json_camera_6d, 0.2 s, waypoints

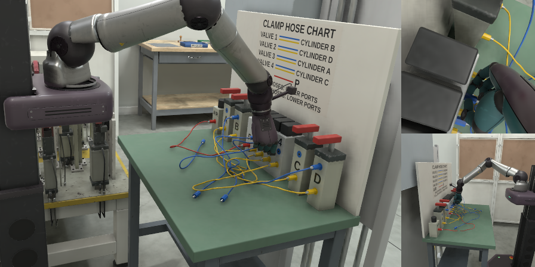R 214 47 1254, 1 55 83, 21 81 -54, 0, tips 16 36 106, 18 58 109, 7 45 62, -10 43 56, -22 42 50. Base. Camera 1393, 7 -94 -33
{"arm": {"position": [0.214, 0.047, 1.254], "rotation": [0.977, -0.184, 0.106, 0.212, 0.812, -0.544], "gripper": 0.000, "thumb": [0.016, 0.036, 0.106], "index": [0.018, 0.058, 0.109], "middle": [0.007, 0.045, 0.062], "ring": [-0.010, 0.043, 0.056], "little": [-0.022, 0.042, 0.050]}, "base": [0.000, 0.000, 0.000]}

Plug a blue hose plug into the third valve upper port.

{"arm": {"position": [0.227, 0.043, 1.260], "rotation": [0.976, -0.190, 0.105, 0.216, 0.813, -0.541], "gripper": 0.000, "thumb": [0.022, 0.062, 0.086], "index": [0.025, 0.031, 0.086], "middle": [0.007, 0.045, 0.062], "ring": [-0.010, 0.043, 0.056], "little": [-0.021, 0.041, 0.051]}, "base": [0.000, 0.000, 0.000]}
